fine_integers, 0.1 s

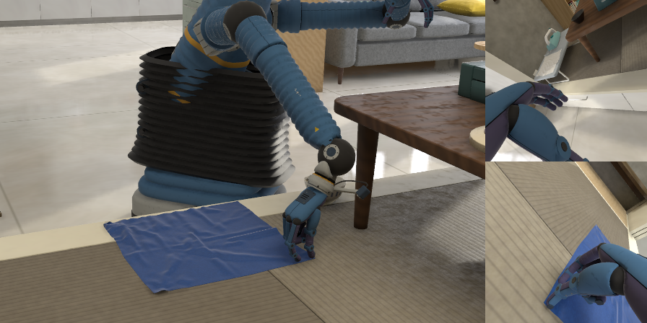R 643 -1038 16, 2 3 -100, -59 -81 -4, 11, tips 15 22 144, 15 61 142, 6 34 81, -9 31 70. L 703 -28 426, 0 0 -100, -100 0 0, 116, tips 15 27 139, 23 -111 142, 6 -111 142, -10 -112 137. Camera 993 -2520 749, -31 90 -32, 94 33 2
64287,-103752,1587,-29544,9661,-191,1085,1492,2164,14442,1500,6130,14204,591,3368,8052,-877,3148,7021,70289,-2772,42600,22201,-22194,-4,11620,1518,2683,13881,2302,-11088,14217,602,-11090,14208,-1048,-11159,13743

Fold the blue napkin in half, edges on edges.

64240,-103685,1282,-29574,9649,-136,406,1415,2613,14441,1497,5661,14200,609,3426,8027,-879,3146,7030,70293,-2775,42642,22207,-22187,-12,11620,1518,2683,13881,2302,-11088,14217,602,-11090,14208,-1048,-11160,13743
